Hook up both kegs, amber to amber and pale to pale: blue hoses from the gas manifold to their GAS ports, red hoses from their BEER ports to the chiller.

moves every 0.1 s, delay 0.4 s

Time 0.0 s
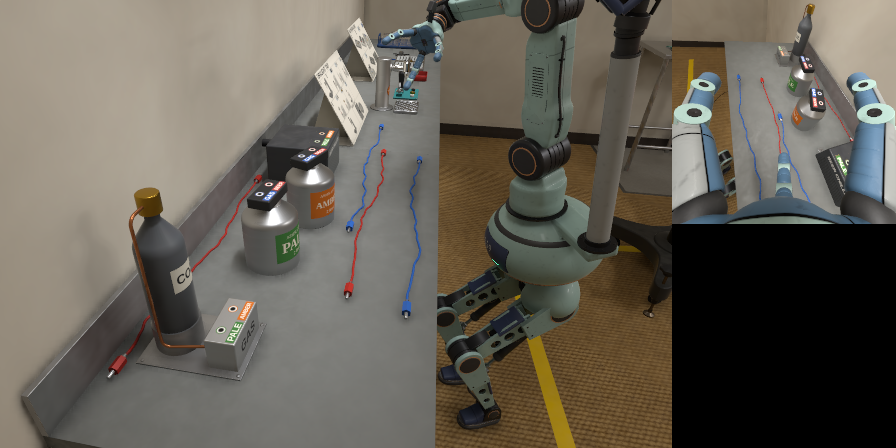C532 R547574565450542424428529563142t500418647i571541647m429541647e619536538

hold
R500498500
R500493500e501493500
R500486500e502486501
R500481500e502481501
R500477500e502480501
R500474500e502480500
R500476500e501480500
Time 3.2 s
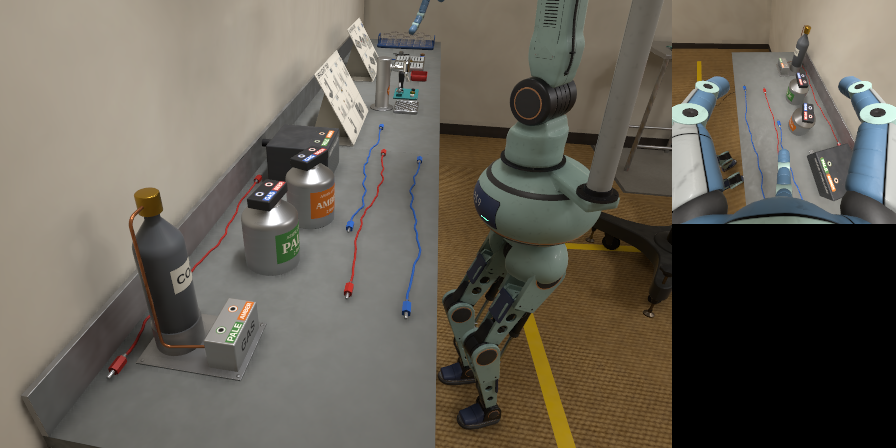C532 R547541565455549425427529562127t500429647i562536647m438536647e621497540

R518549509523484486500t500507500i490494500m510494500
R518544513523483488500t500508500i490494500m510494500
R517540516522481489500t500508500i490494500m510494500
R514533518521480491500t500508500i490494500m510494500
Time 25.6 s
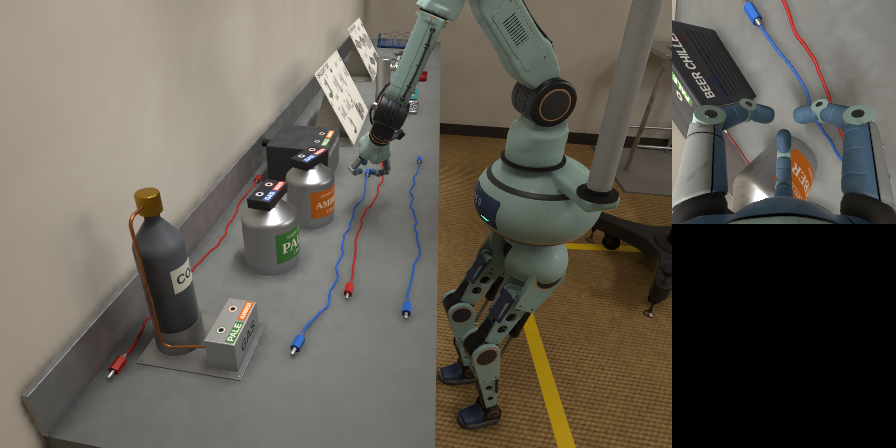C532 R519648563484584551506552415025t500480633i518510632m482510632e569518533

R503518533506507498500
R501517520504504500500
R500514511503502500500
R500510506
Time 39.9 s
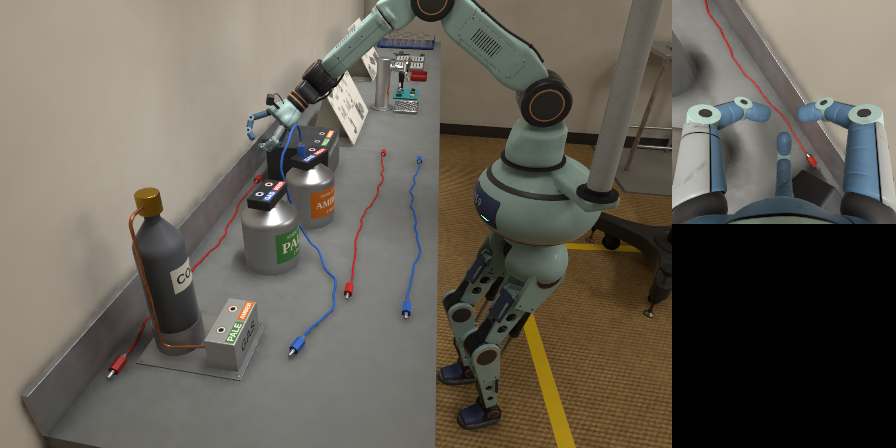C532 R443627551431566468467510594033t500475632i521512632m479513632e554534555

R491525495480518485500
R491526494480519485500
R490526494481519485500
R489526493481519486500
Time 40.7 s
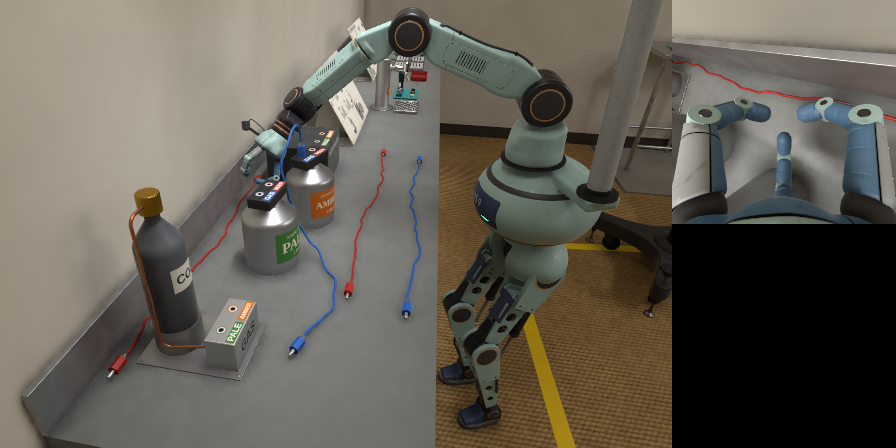C532 R436649546442572461533564570033t500475632i521512632m479513632e543554556

R493511496496505498500
R494508497
R496505499
R498503499
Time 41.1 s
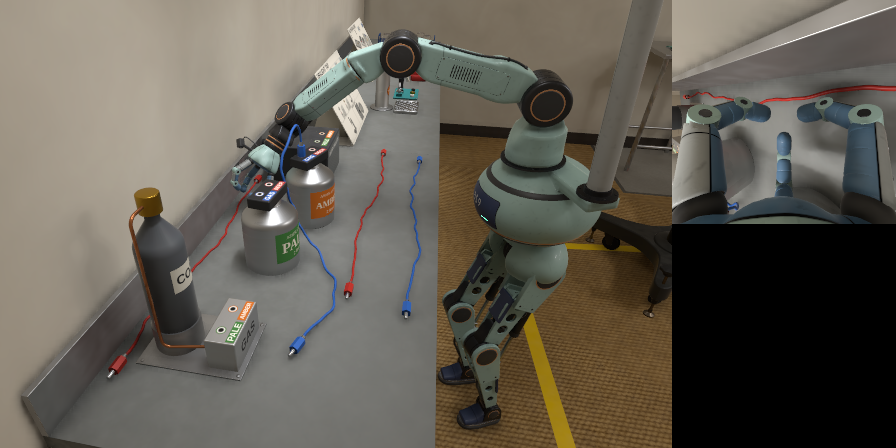C532 R431659543444572459556570545033t500475632i521512632m479513632e538569555

R499501499
hold
hold
hold
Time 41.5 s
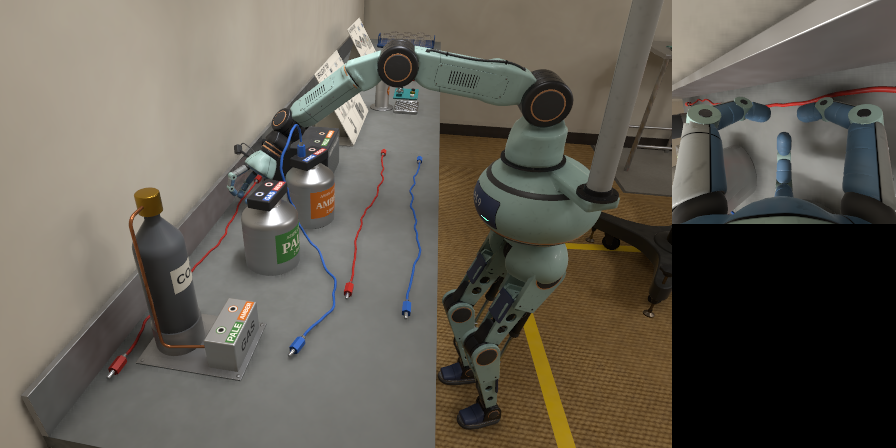C532 R429662542444572459557570543033t500475632i521512632m479513632e537572555

R494506500
R488513499500501499500
R487515499
R489512499
R493510499
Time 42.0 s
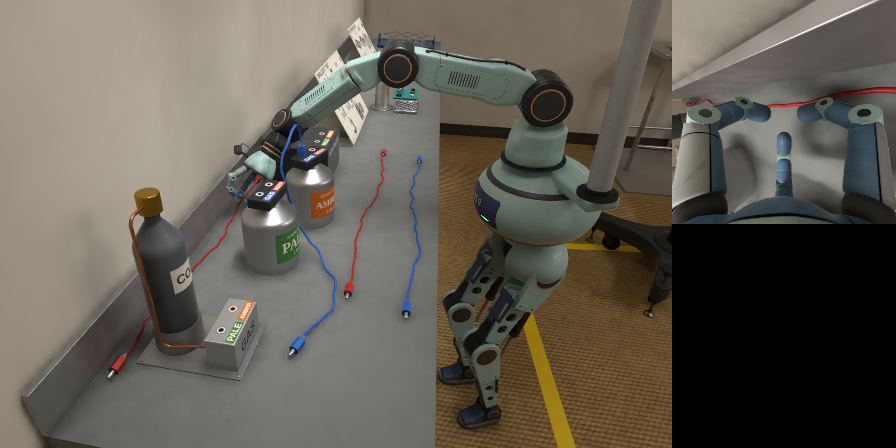C532 R429662542444572459557570543033t500475632i521512632m479513632e537573555

R497507500
R499504500
hold
hold
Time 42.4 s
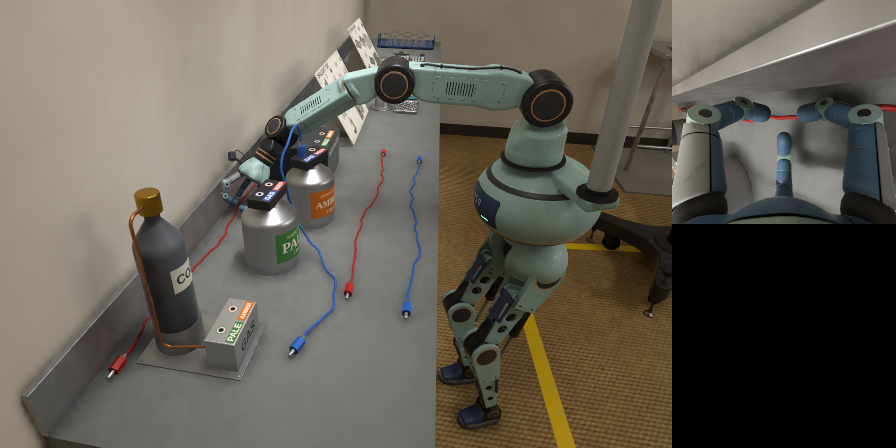C532 R424668542444572459558569543033t500475632i521512632m479513632e535584554

hold
R500501500
R500504500
R500506499499499501500
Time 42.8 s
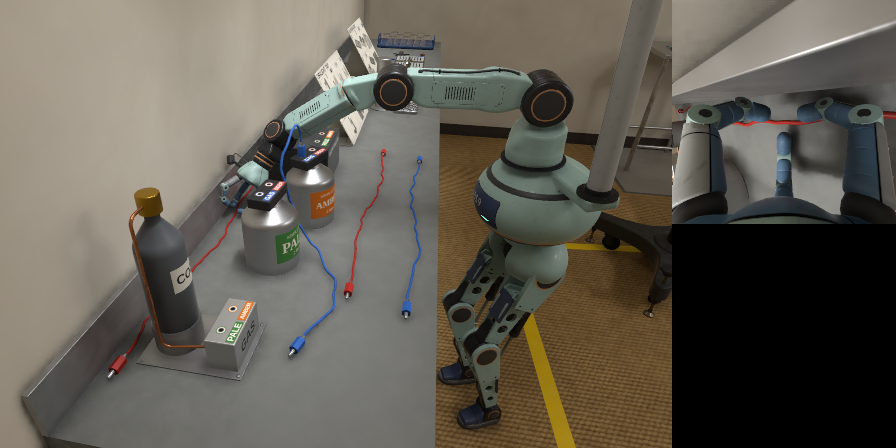C532 R423670542444572459558569543033t500475632i521512632m479513632e535587554

R500506499
R500505500500500500500
R500506500
R500500500i501502501
hold
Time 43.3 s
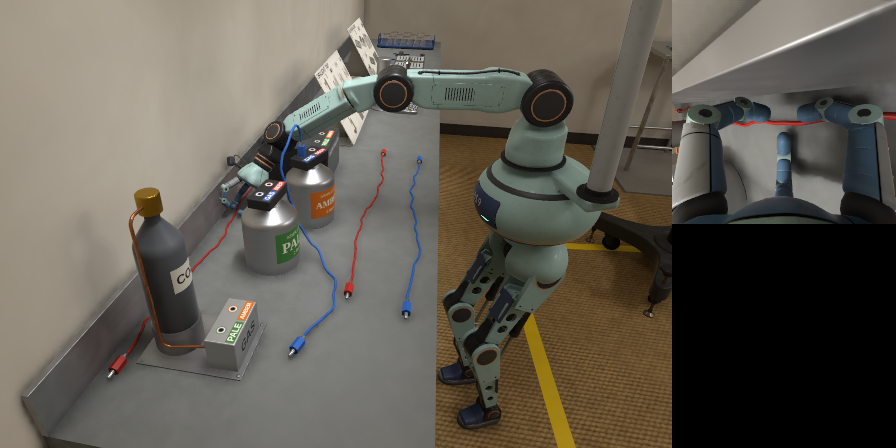C532 R423671541444572458558570543033t500475632i521512632m479513632e535589554

hold
Ri500502501
Ri500502501
Ri500503501
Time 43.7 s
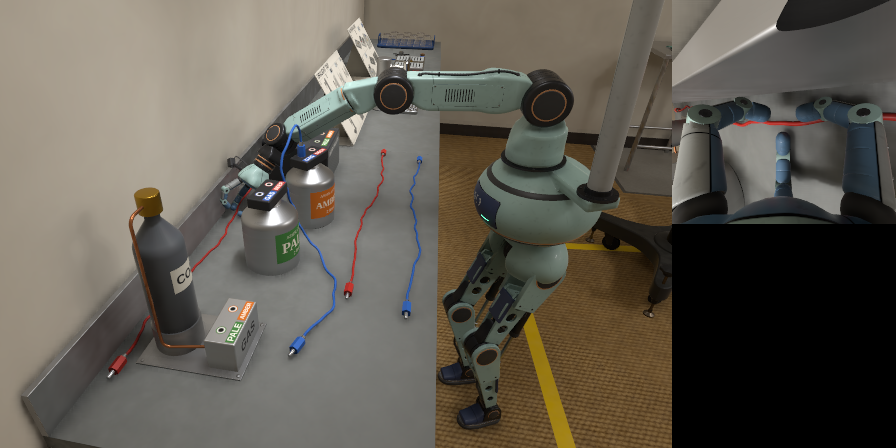C532 R423672542444572459558569543033t500475632i521511632m479512632e535590554

Rt500502500i498501500m502499500
R500501500t500505500i495498500m504498500
R500502500
R500503500t500504500i495498500m504498500
R500503499t500503500i495498500m504498500
Rt500503500i495498500m504498500
R501503499t500503500i495498500m504498500
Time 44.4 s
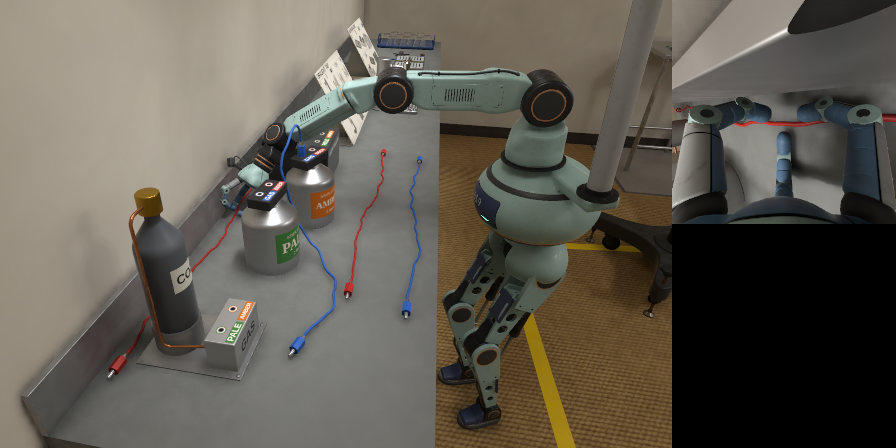C532 R423672542444572459558570543028t500478632i520511633m481511632e535589554

R501503499t500504500i495498500m504498500
R500503499t500504500i495498500m504498500
R500503499t500504500i495498500m504499500
R501503499t500504500i494498499m505499500
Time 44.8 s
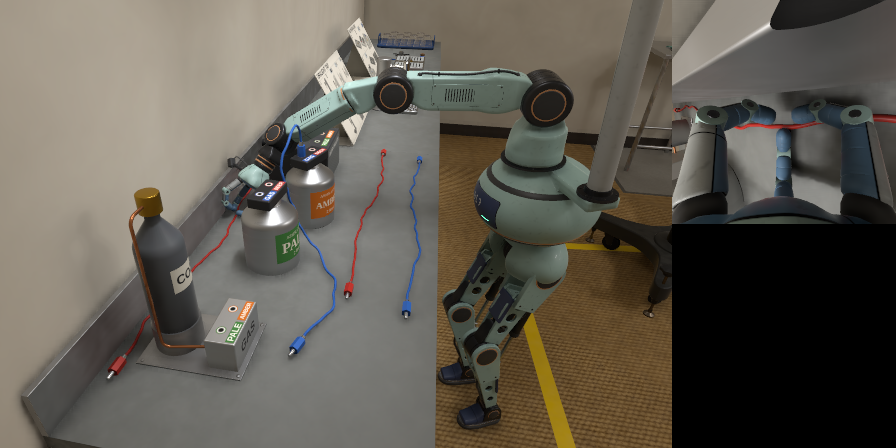C532 R423672542444572459558570543020t500482632i516508633m484509632e535590554

R501502499t500504500i494499499m505499500
R501500499t500504500i494499499m505499500
R501495500t500505500i495499500m505499500
R503490501t500505500i495498500m505499500
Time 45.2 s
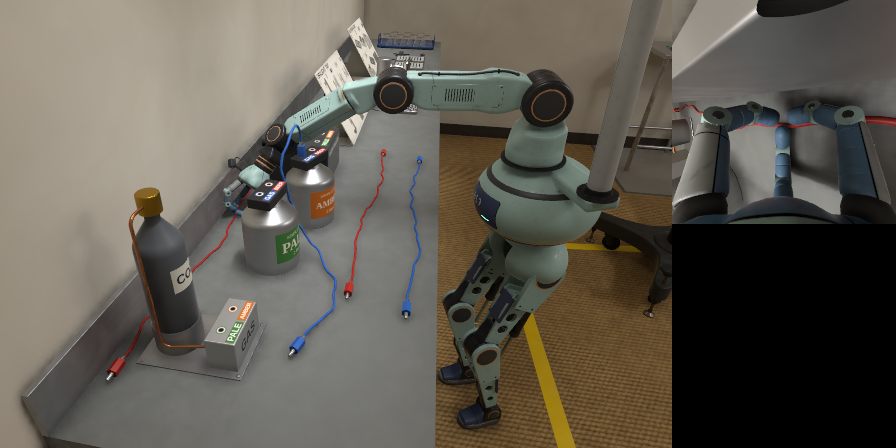C532 R424673542444572459558570543010t500487632i512504633m488505632e535589554

R508485504t500505500i495497500m505498500
R511481507t500506499i495497499m506497499
R513480509t500506499i494496498
R514482510t500503498i497498497m504498497
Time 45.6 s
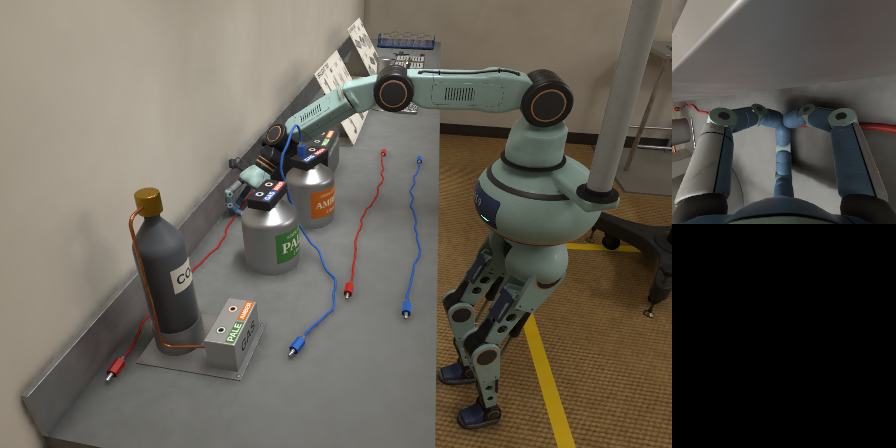C532 R424672541444572458558570543001t500491633i507504633m492504633e535588554

R512486510t500503497
R509490507
R505495504t500504497i496497496m505497496
Rt500504497i495497496m506497496
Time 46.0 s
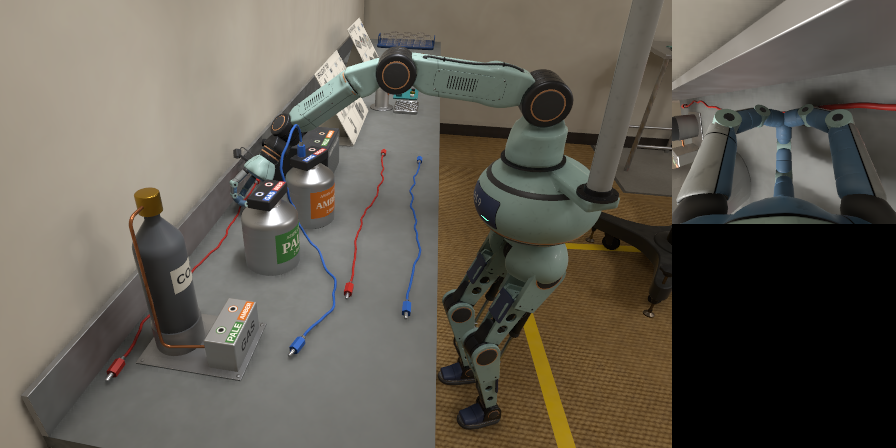C532 R429664544444571458557570543000t500493635i506504636m493504636e536575556

R501500500
hold
hold
hold
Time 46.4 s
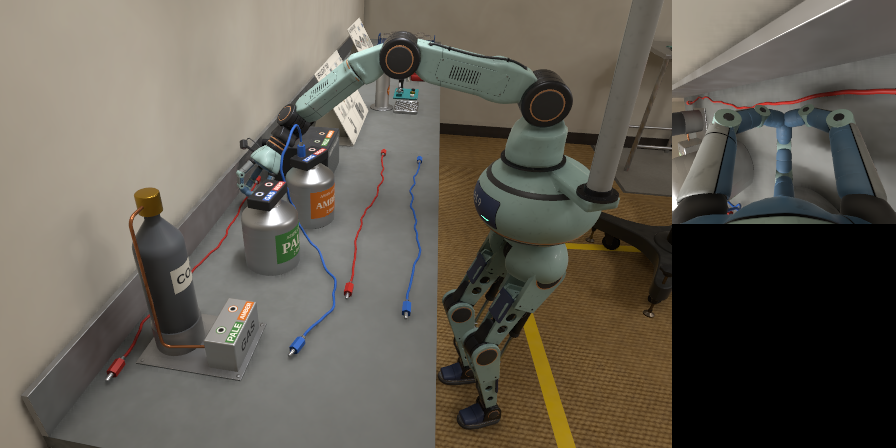C532 R433660547444571458557570543000t500493634i506504635m493504635e538568557

hold
Ri495498496
hold
Rt500503497
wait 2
Rt500502499i496499497m504497497
Rt500491505i506504505m492504507
Rt500460517i533520516m468518516
Rt500440516i555533515m446532514
Rt500439508i557533507m445532506
Rt500462498m465521498
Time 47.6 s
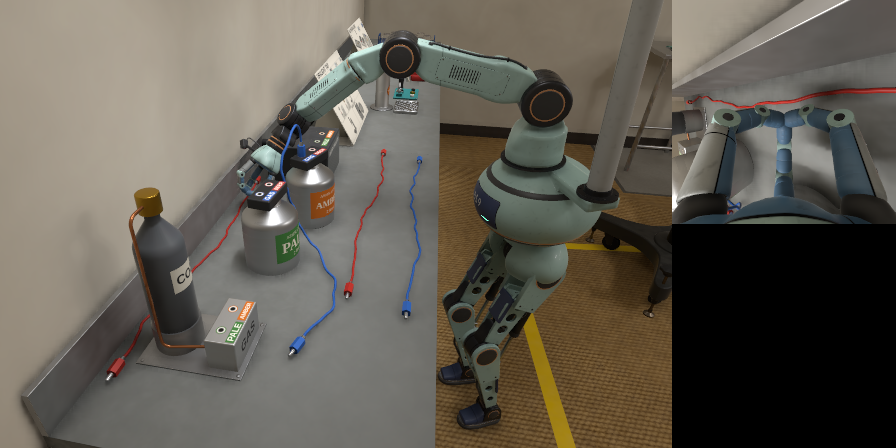C532 R433660547444572458558570543000t500493634i507504634m493504635e538568557

Rt500479495i519510495m481511495
Ri507503497
hold
Rt500499499
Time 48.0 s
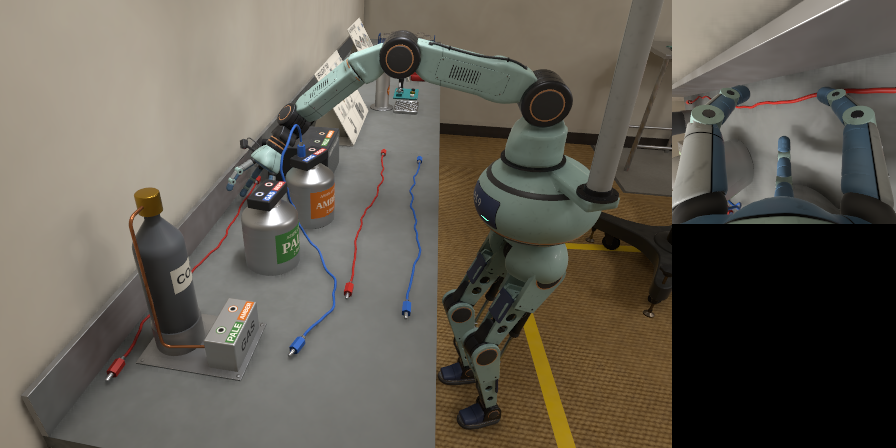C532 R433660547444572458558570543106t500438652i553532652m448530652e538568557

Rt500510500i492495499m507495499
Rt500513500i489494500m510494500
Rt500512500m510494500
Rt500508500i491495500m510494500
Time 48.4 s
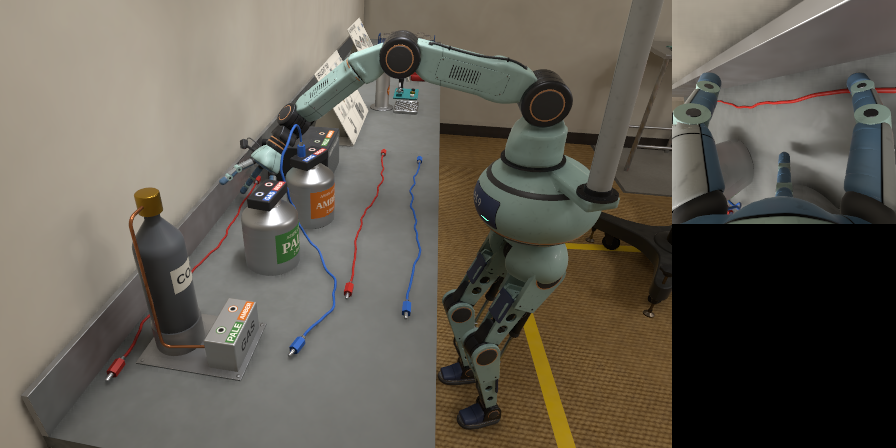C532 R433660547444572458558570543142t500418647i571541647m430541647e538568557

Rt500506500i491494500m510494500
Rt500505500i491494500m510494500
Rt500505500i491494500m510494500
R500501501t500506500i491495500m510494500
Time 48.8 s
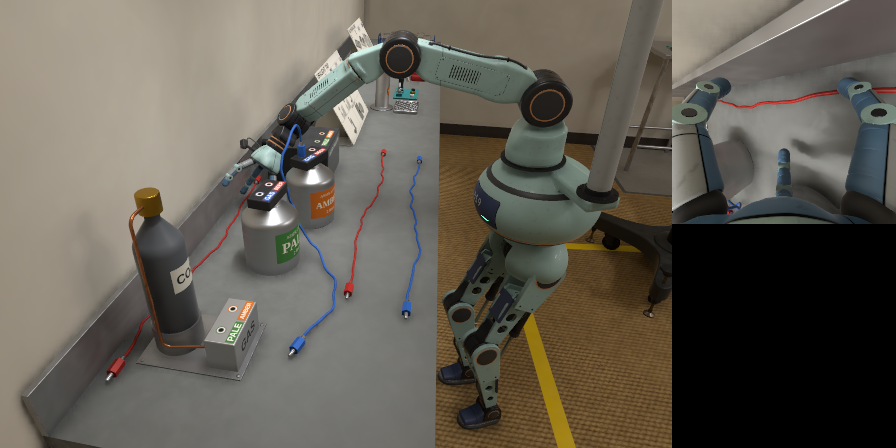C532 R433660547444572458558570543125t500430647i561536647m439535647e538568557

Rt500507500i490495500m510494500
R500500502t500508500i490495500m510494500
Rt500509500i490494500m510494500
R499500502t500509500i490494500m510494500
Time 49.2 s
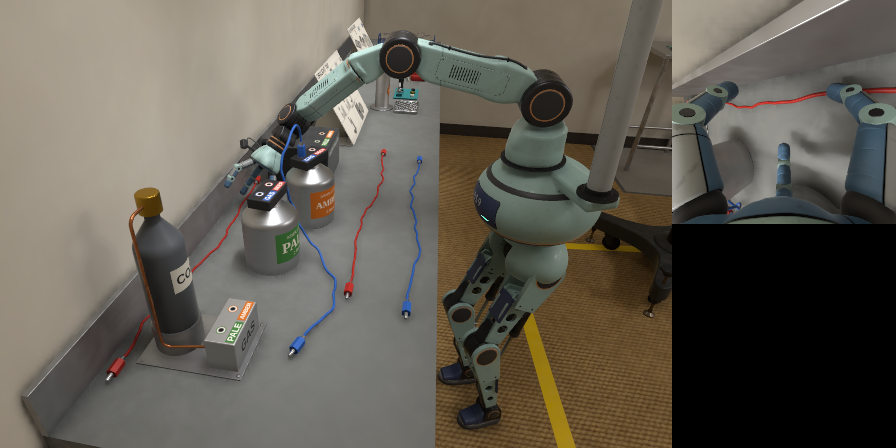C532 R433660547444572458558570543101t500438647i550529647m452528647e538568558

R499500502t500508500i490494500m511494500
R500501502t500511500i489494500m511494500
R500500502500501500500t500512500i489493500m511494500
R500500503t500512500i489493500m511494500
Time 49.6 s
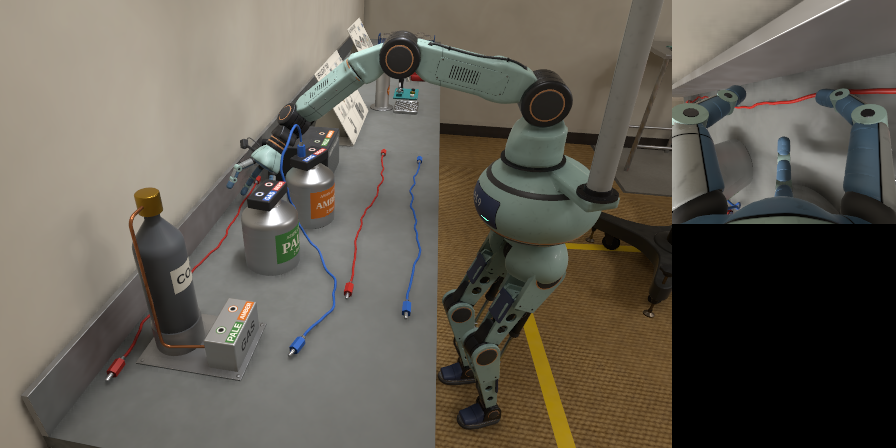C532 R433660548444572458558570543080t500446647i540523647m462522647e538568558

R500500503t500513500i490494500m505497500
R500501503t500513499i494497499m505497499
R500500503t500513499i496498499
R500500503t500503499i494496498m507496498
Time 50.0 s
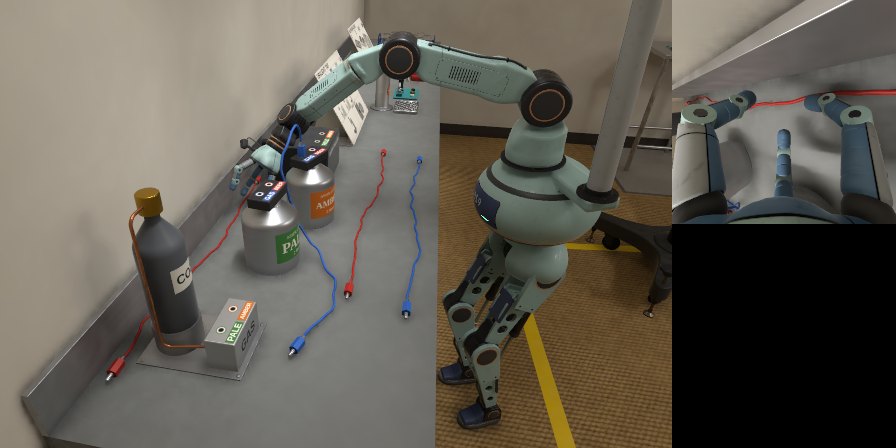C532 R433660549444572459558570542053t500458647i528516647m474515647e538568558

R500500503t500502500i499499500m501499500
R500501503t500503499i496498498m504498498
R499500504500501500500t500511497i490494495m510494495
R499500505t500501500i500501500m499500500
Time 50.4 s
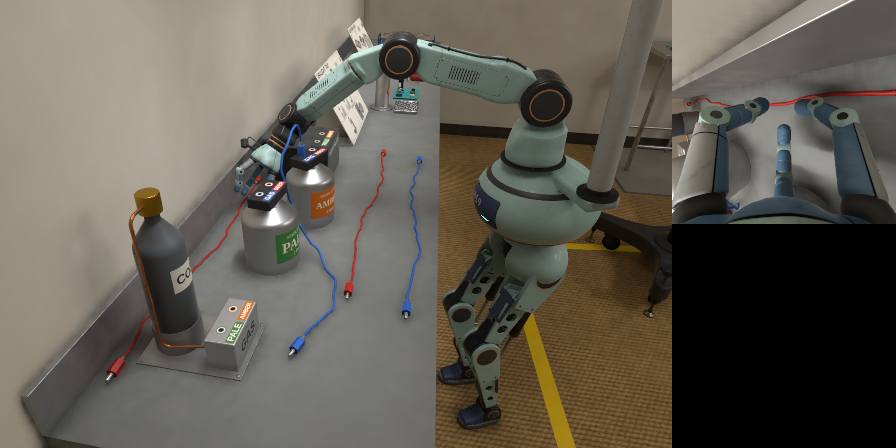C532 R433660550444572459558570542031t500474647i519511647m481511647e538569559

R500500505t500504499i494497498m506497498
R500501505t500497502i507504503m493504503
R500501505
R500501506500501500500
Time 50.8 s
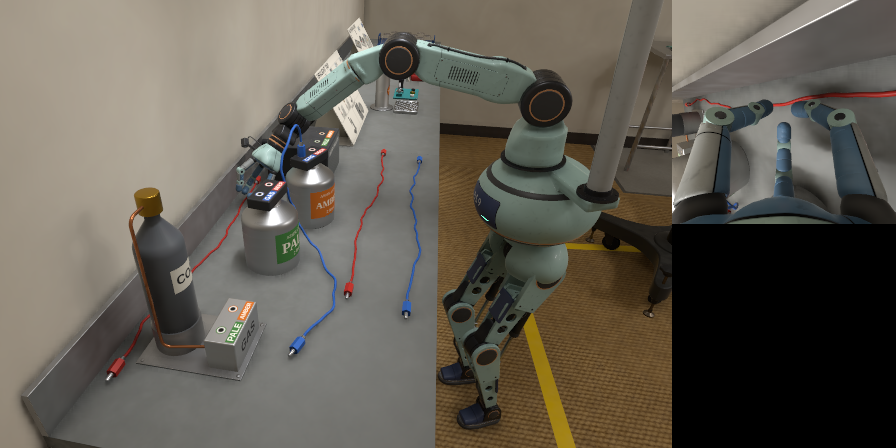C532 R433660552443572459558570542020t500479645i514508645m486508644e538569560

R500501506
R500501506
R500501505
R500500504
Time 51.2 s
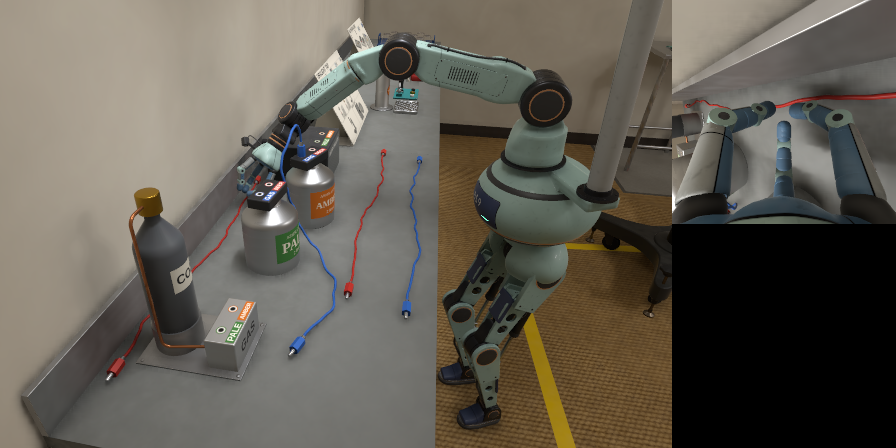C532 R432660554443572459558570542020t500480646i515509645m485509645e538570561

R500500503
R500500503500501500500
R499501503
R499500503
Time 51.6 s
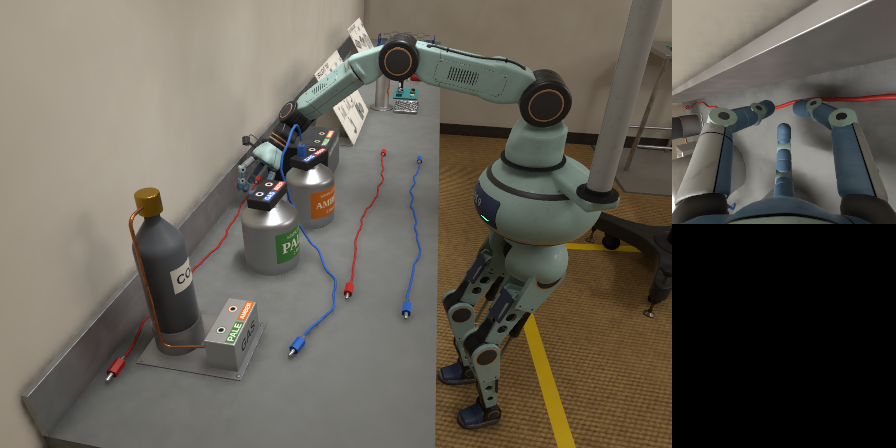C532 R432661556443572460559570541025t500479646i518510646m482510646e539570562

R500500503
R500500502
R500500502
R500500502
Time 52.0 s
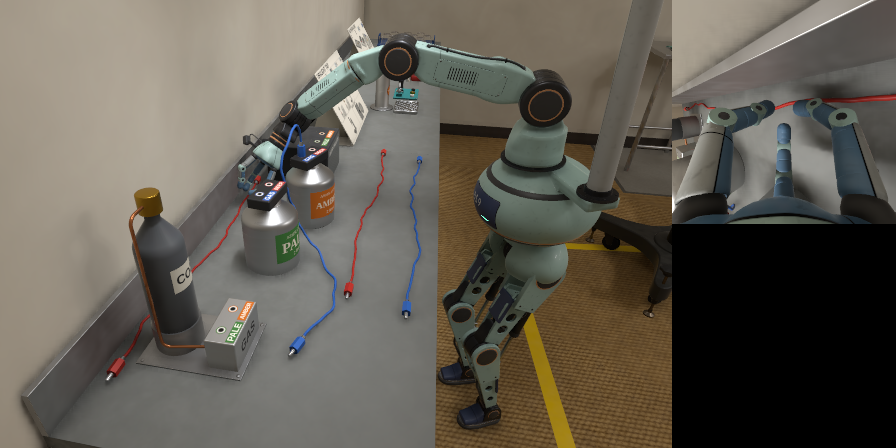C532 R432661558443572460559570541025t500479646i518510646m482510646e539571563

R500500502
hold
R500500501
R500500501
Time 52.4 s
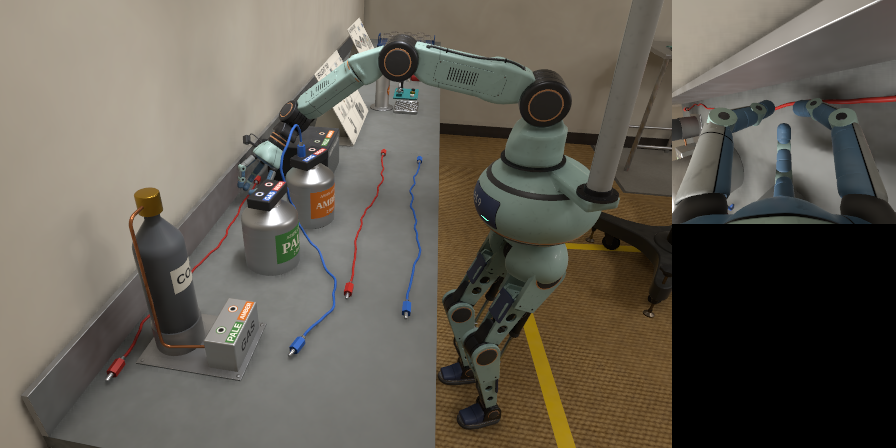C532 R432661559443572460559570541025t500479646i518510646m482510646e539571563

hold
hold
R494507501
R489514502
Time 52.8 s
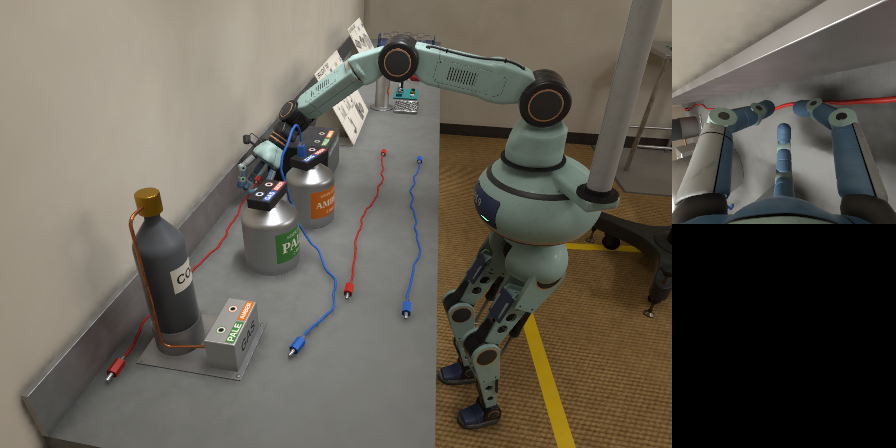C532 R432661559443572460559570541025t500479646i518510646m482510646e539571563

R490517502501501499500
R492514501
R496511500
R499508500
R500504500
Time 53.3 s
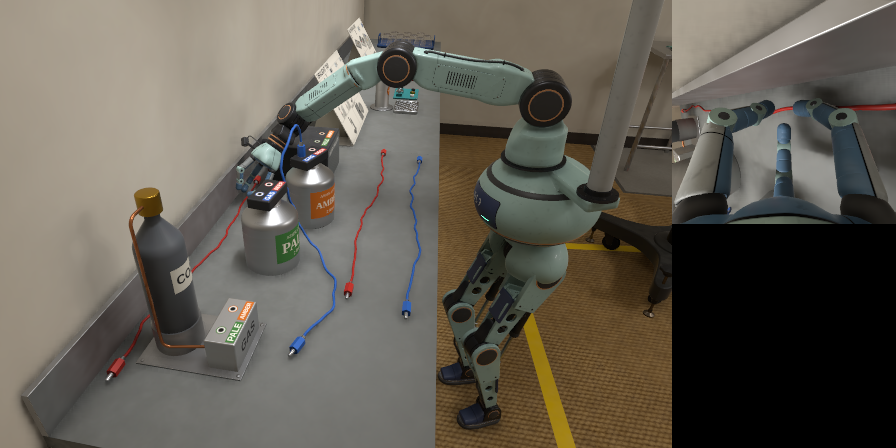C532 R430664560443572460559570541025t500479646i518510646m482510646e538577564

hold
hold
hold
R500502499499499501500
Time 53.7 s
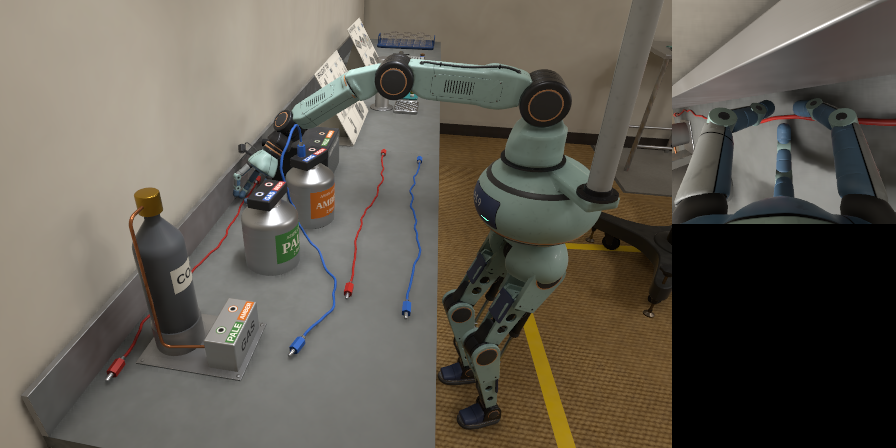C532 R428669560443573461560569541025t500479646i518510646m482510646e537583564

R499504498
R499505499
R500505500
R500500500m499501501
Ri501503501
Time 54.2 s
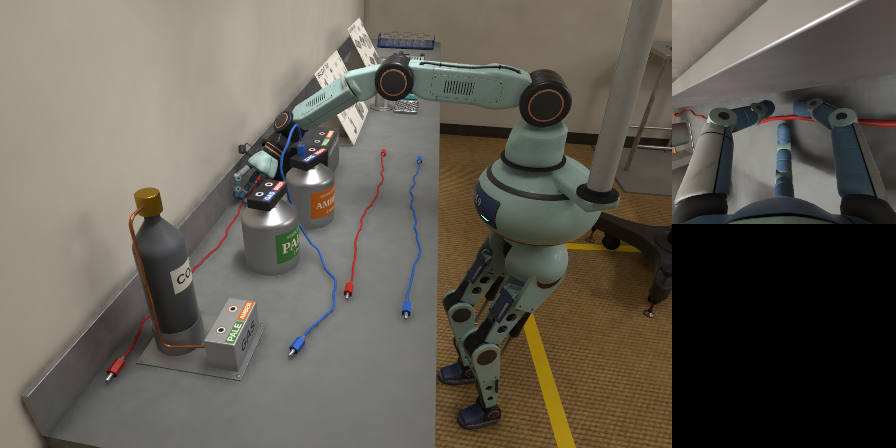C532 R428670560443572460559570541025t500479646i518510646m482510646e537585564

Rm499502501
Ri501501501
hold
Rm500502501
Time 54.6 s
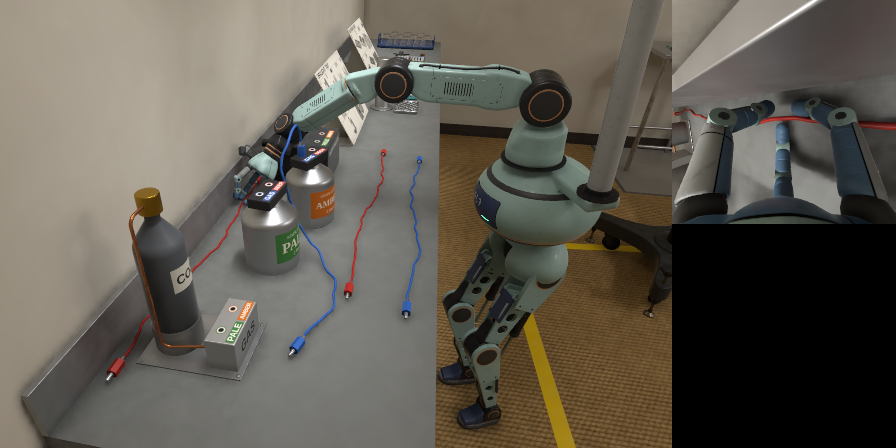C532 R427670560443572460559570541025t500479646i518509646m482509646e537585564

Rt500505500i497499501m504499501
R501501500i496498500
R501502501t500505500i495498500m505498500
R501502501t500505500i495498500m506498500
Rt500505500i495498500m505498500
R501501501t500505500i496498500m505498500
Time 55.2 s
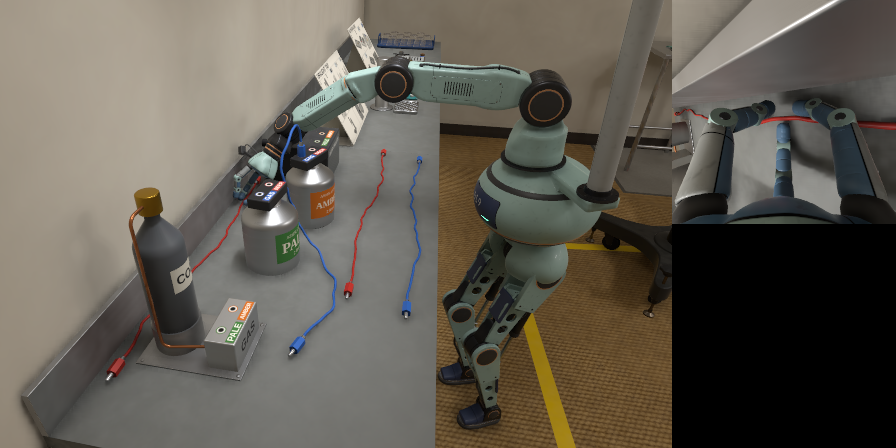C532 R428670560443572460559570541022t500481647i517509647m483509647e537585564

Rt500505500i495498500m506498500
R500501500t500505500i494498500m506498499
Rt500505500m507497499
Rt500505500i493497499m507497499
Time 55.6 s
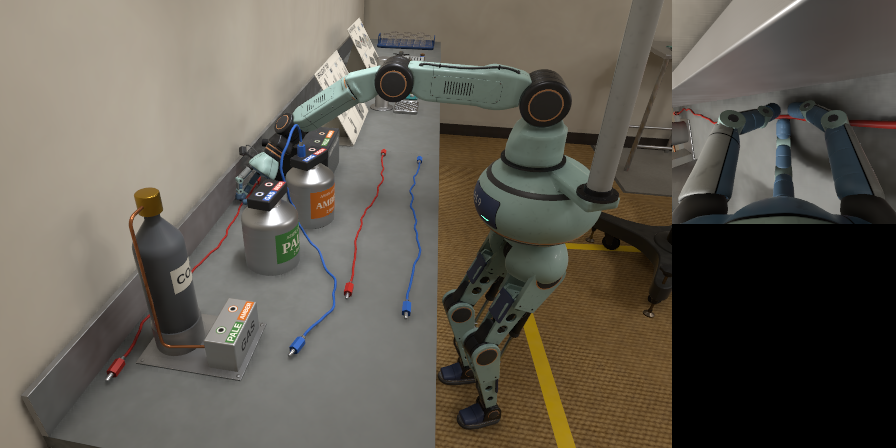C532 R428671560443572460559570541010t500488647i512506647m488506647e537585564

R500501500t500505500i492497499m508497499
Rt500506499m509497498
Rt500507499i491497498
Rt500507497i490496495m511496495
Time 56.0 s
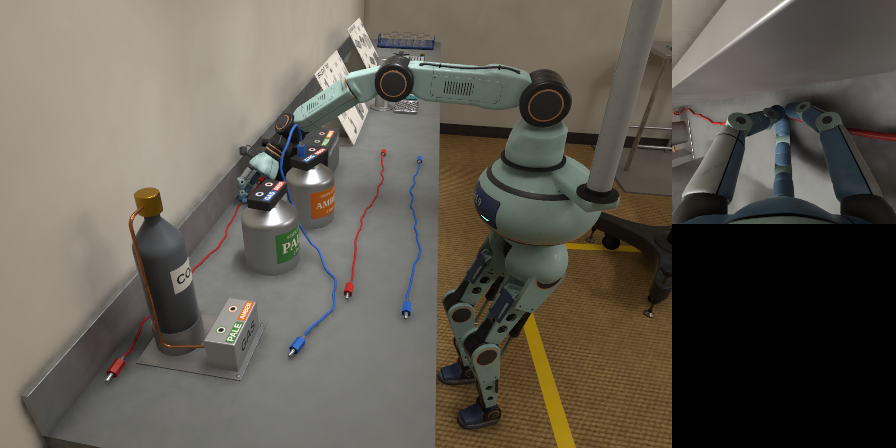C532 R428671560443572460559570541002t500493647i510504648m491504648e537585564

Rt500511494i486493492m516493491
Rt500514492i482491489m520491488
Ri482491489m520491488
hold
hold
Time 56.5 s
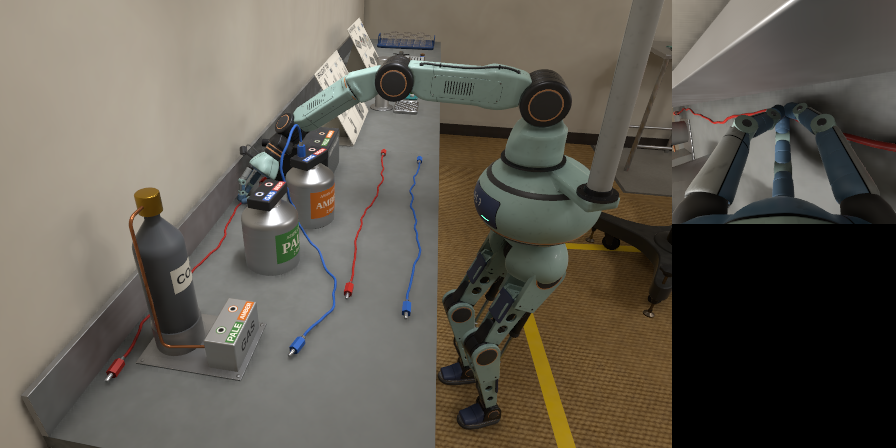C532 R428670560443572460559570541000t500494649i508503650m491503650e537584564

R501499499
R502495498
R503491497
R504487497
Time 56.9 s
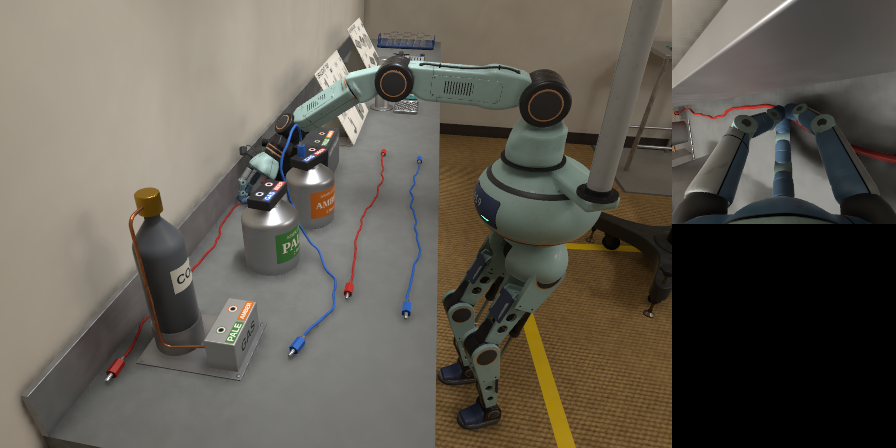C532 R428671560443572460559570541000t500495648i507503649m492503650e537585564

R505487497
R505488497
R504491497
R502494498
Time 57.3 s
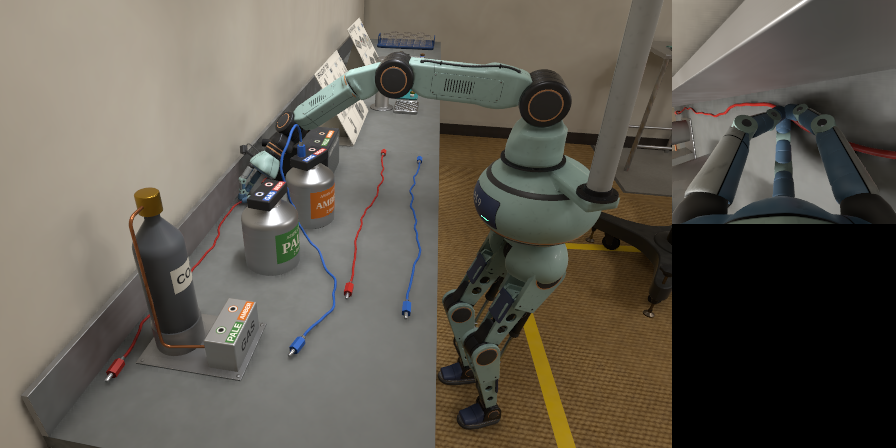C532 R429669560443572460559570541000t500495648i507504649m493503650e537581564

R501497499
hold
hold
hold
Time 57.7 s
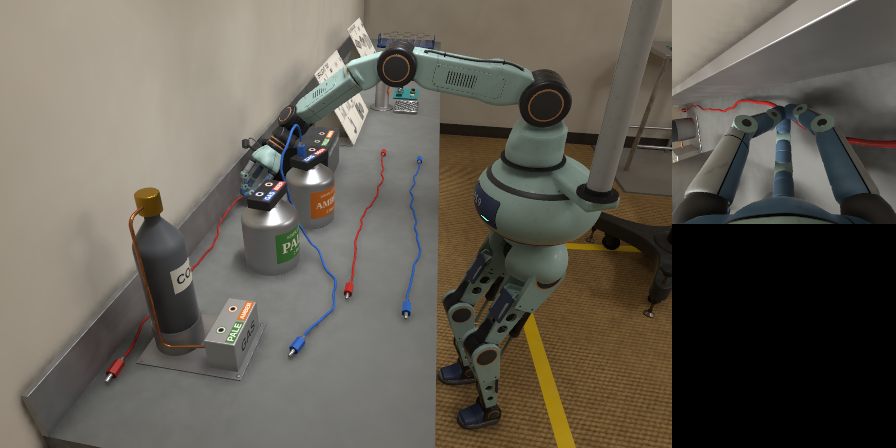C532 R431664558443572460559570541000t500495648i507504649m493503650e538574563

hold
hold
hold
hold
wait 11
